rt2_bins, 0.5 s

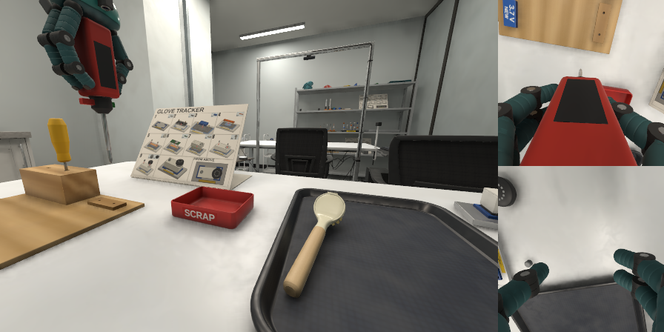R 426 -277 926, 16 2 -99, -99 1 -16, 65, tips 0 -41 146, 12 41 147, -12 41 147. L 295 439 1007, 1 0 -100, 94 34 0, 35, tips 0 25 145, 12 -27 146, -12 -27 147. Base. Head 34 12. Camera 168 54 932, 81 55 -20, 57 -82 0

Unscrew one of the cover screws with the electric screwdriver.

0 128 128 128 128 128 128 123 128 128 128 128 128 128 128 128 128 128 128 128 128 128 128 213 128 128 128 128 128 128 128 128 128 144 69 99 128 128
